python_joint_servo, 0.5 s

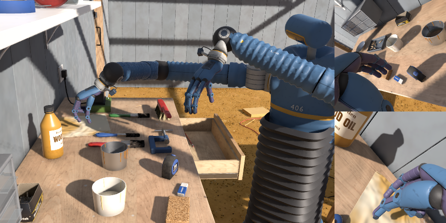R joints 95 65 -76 87 50 -78 59, 854 -642 221, 8 -9 -99, 79 -60 12, 11, tips 17 24 144, 15 65 142, 6 35 81, -9 31 70. L joints 110 13 -75 93 65 -99 74, 741 -139 386, 0 0 -100, -100 0 0, 116, tips 15 27 139, 23 -111 142, 6 -111 142, -10 -112 137. Torso joints 236. Camera 1622 431 742, -73 -59 -35, -64 77 3
right.servo_j([1.659, 1.143, -1.331, 1.517, 0.872, -1.354, 1.026])
right.gripper.move(0.011)
right.move_thumb(0.017, 0.024, 0.144)
right.move_index(0.015, 0.065, 0.142)
right.move_middle(0.006, 0.035, 0.081)
right.move_ring(-0.009, 0.031, 0.070)
left.servo_j([1.913, 0.226, -1.304, 1.616, 1.131, -1.732, 1.296])
left.gripper.move(0.116)
left.move_thumb(0.015, 0.027, 0.139)
left.move_index(0.023, -0.111, 0.142)
left.move_middle(0.006, -0.111, 0.142)
left.move_ring(-0.010, -0.112, 0.137)
torso.move(0.236)

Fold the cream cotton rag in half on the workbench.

right.servo_j([1.656, 1.017, -1.275, 1.160, 1.158, -1.165, 0.437])
right.move_thumb(0.016, 0.017, 0.142)
right.move_middle(0.006, 0.035, 0.082)
left.servo_j([1.913, 0.226, -1.304, 1.617, 1.131, -1.732, 1.296])
